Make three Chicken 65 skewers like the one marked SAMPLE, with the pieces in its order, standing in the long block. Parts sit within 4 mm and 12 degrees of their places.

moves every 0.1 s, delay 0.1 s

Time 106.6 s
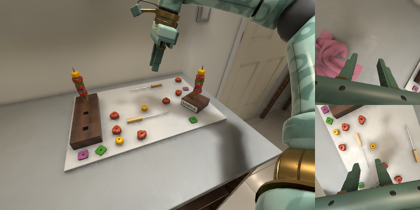C539 R495550358475597495484501599033e573509328 L361543275472591531574500567044e376535198 E463539

R497507497500518495500
R497507497500517494500
R497507497500517494500
R497508496499518495500
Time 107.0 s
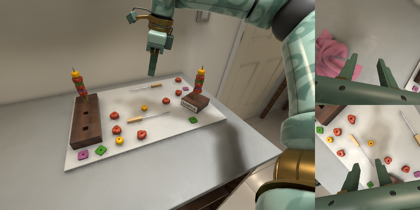C539 R494553357483599501511500599033e570509329 L361543275472591531574500567044e376535198 E463539

R497508496498518495500
R497507497498518495500
R497506497498518495500
R497507497498517495500
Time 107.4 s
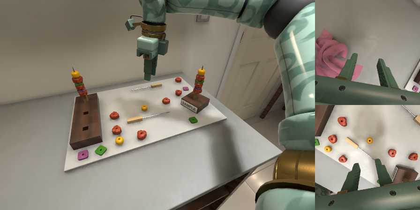C539 R492556355492600503538501593033e565508329 L361543275472591531574500567044e376535198 E463539

R497507497498518495500
R497507497497518495500
R497507496496517496500
R497507496496517496500
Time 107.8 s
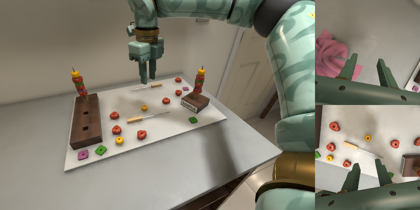C539 R491560354500600500562500579033e560507330 L361543275472591531574500567044e376535198 E463539

R497507497496518496500
R497507497496518496500
R497508497496518497500
R497507497496517497500
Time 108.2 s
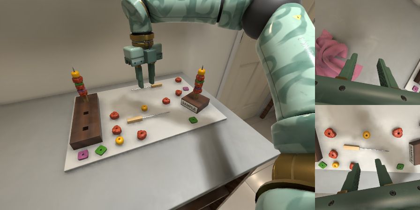C539 R489563353505600493581500559033e555508331 L361543275472591531574500567044e376535198 E463539

R498506497495516497500
R499504498497510499500
hold
hold
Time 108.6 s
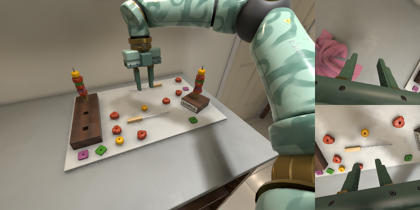C539 R488566352506599487590500543033e552510332 L361543275472591531574500567044e376535198 E463539

hold
R499502498498508499500
R498506497496515498500
R497507497494517498500
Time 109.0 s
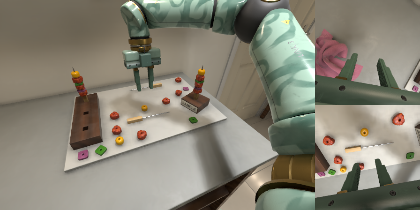C539 R488566352506599484594500535033e552510333 L361543275472591532574500567044e376535198 E463539

R497507497494518499500
R497507497495518499500
R497508497494518500500
R497507497494518500500
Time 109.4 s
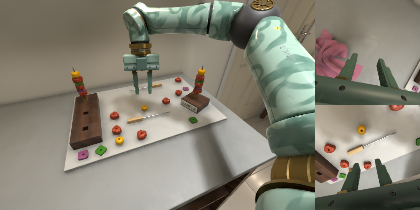C539 R486570350502597475600500509033e551514334 L361543275472591531574500567044e376535198 E463539

R498507497494518500500e506507502
R498507497495518501500e508507502
R498508497495518501500
R497508498494518501500
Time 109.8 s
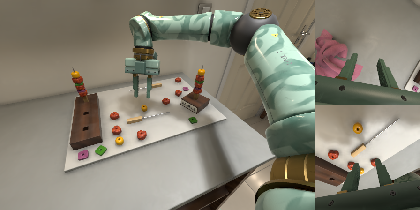C539 R485574349494594467598500481033e553518336 L361543275472591532574500567044e376535198 E463539

R497507498494518502500
R498507497495518503500
R498507496495517503500
R498507497495517503500
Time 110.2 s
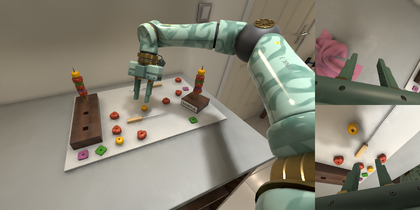C539 R484577348481591463589500455033e558523337 L361543275472591532574500567044e376535198 E463539

R497507498495518503500
R498507498496518504500
R498507497496518504500
R498507497496518504500
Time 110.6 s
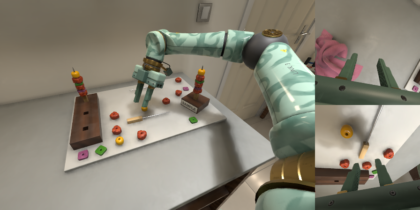C539 R483580347467587464574500433033e565528337 L361543275472591532574500567044e376535198 E463539

R498508498496518504500
R498508498497518505500
R498507498497517505500
R499506498497516505500
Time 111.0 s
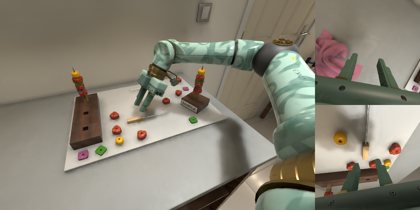C539 R481584346453583471553500415033e573533335 L361543275472591531574500567044e376535198 E463539

R499506498498514505500
R500505499499511503500e510501496
R500503499499508502500
hold
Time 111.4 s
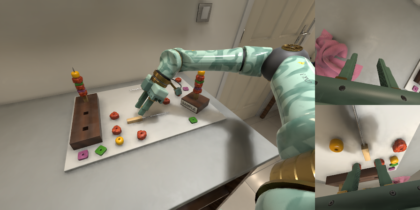C539 R481587346443579478535500407033e579535333 L360543275472591531574500567044e376535198 E463539

hold
hold
R501505500
R501510500500501500500
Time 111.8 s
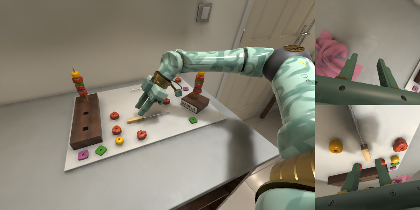C539 R481587346442579479534500406033e580536333 L360544275472591531574500567044e376535198 E463539

R501514501
R501516501
R501515500
R501513499
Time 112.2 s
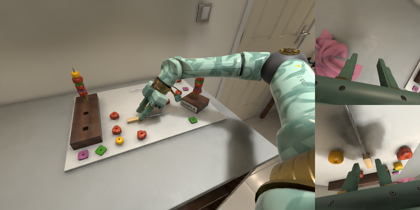C539 R481594346442579479533500406033e580538333 L360544275472591531574500567044e376535198 E463539

R501509499
R500504500
R500502500
hold
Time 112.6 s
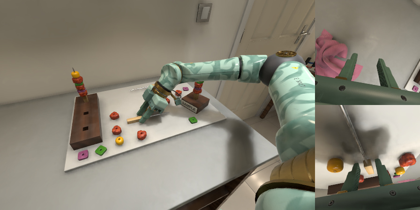C539 R481597346442579479533500406033e580539334 L360544275472591531574500567044e376535198 E463539

hold
R500499499500501500466
hold
hold
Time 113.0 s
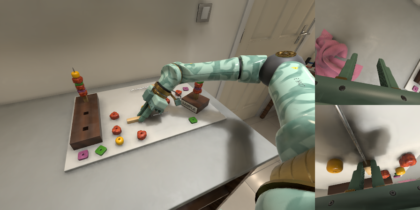C539 R481597346442579480532500405015e580539334 L360544275472591531574500567044e376535198 E463539

R501499500
R501499500501499500500
R500496499501498498500
R500493499501496496500
R498490500502493494500
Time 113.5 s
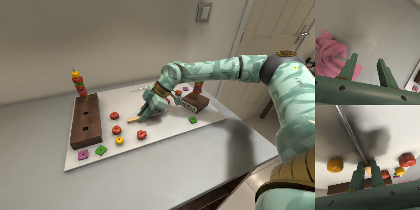C539 R481597346443580480534500406015e579539334 L360544275472591531574500567044e376535198 E463539

R497486500504490492500
R495484499505489490500
R492483499506488489500
R490484499507487489500
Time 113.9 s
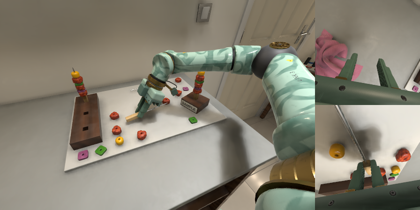C539 R480592346456587477546500411015e572533336 L360544275472591531574500567044e376535198 E463539

R489484500507487489500
R487485500507487490500
R486487499508487490500
R486488499509487491500
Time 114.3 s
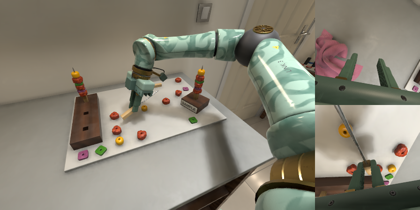C539 R475585346475595480563500422015e558525337 L360544275472591531574500567044e376535198 E463539

R485488500510487491500
R484489500510488491500
R484490499510488492500
R484491500510487493500
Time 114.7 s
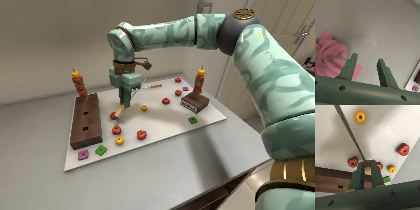C539 R468580347492599490577500436015e543517335 L360544275472591531574500567044e376535198 E463539

R484492500510487493500
R483492500511487494500
R482492500512487494500
R483493499512487495500
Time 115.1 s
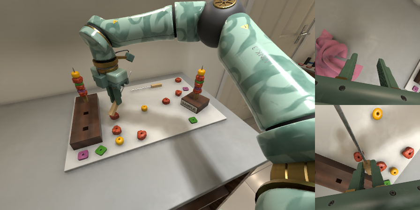C539 R461577347503600504588500452015e530512331 L360544275472591531574500567044e376535198 E463539

R483493499512487496500
R483493500512487496500
R483494500513488496500
R483494500513488497500
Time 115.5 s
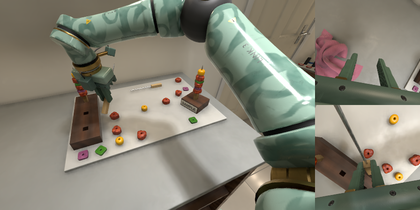C539 R453574347507597523596500471015e520508325 L360544275472591531574500567044e376535198 E463539

R483494500512487498500
R482494500512487499500
R482495500513487499500e489493488
R482496500513487500500
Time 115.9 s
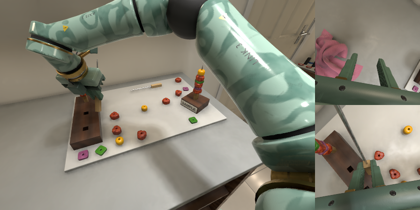C539 R445572347504591542599500490015e513505320 L360544275472591531574500567044e376535198 E463539

R482496499513487500500
R483497499513487501500
R483498500513487502500
R482500501513487502500
